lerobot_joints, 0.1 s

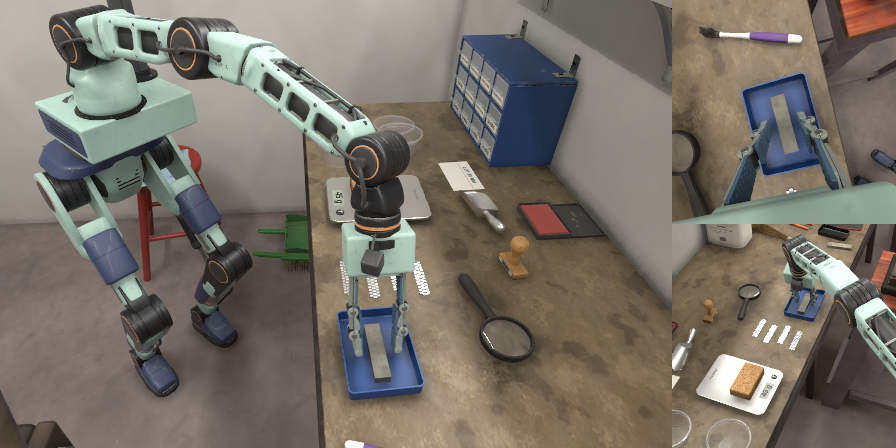R joints -5 78 -13 30 0 60 48, 796 -33 35, 23 -21 -95, -69 -73 0, 46. Torso joints 300. Camera 1027 -406 605, -50 60 -62, 76 65 0
{"j1.pos": -5.5, "j2.pos": 77.5, "j3.pos": -13.1, "j4.pos": 29.9, "j5.pos": -0.5, "j6.pos": 60.4, "j7.pos": 47.7, "grip.pos": 34, "t1.pos": 300.0}

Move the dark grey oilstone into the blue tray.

{"j1.pos": -5.5, "j2.pos": 76.1, "j3.pos": -13.1, "j4.pos": 29.7, "j5.pos": -0.5, "j6.pos": 62.1, "j7.pos": 47.3, "grip.pos": 33, "t1.pos": 300.0}
